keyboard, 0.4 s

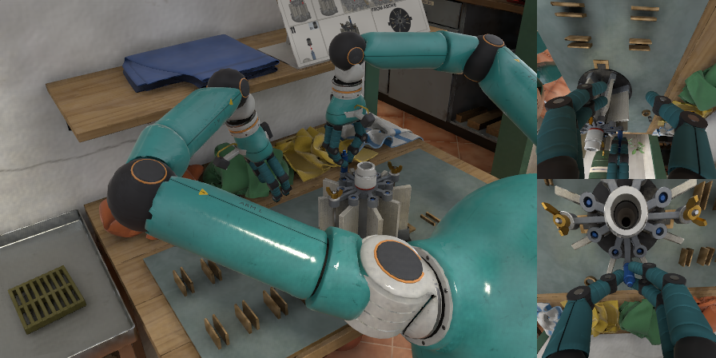R 131 542 937, 0 100 0, -86 0 -51, 0, tips 0 -10 144, 12 10 146, -12 6 146. L -30 546 852, 26 95 16, -50 -1 86, 53, tips 0 36 145, 12 -35 147, -12 -35 147. Base. Camera 753, -3 53 85, 100 6 0

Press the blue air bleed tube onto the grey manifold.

R> f4 x1 thumb 0 3 0 index 0 -2 -1
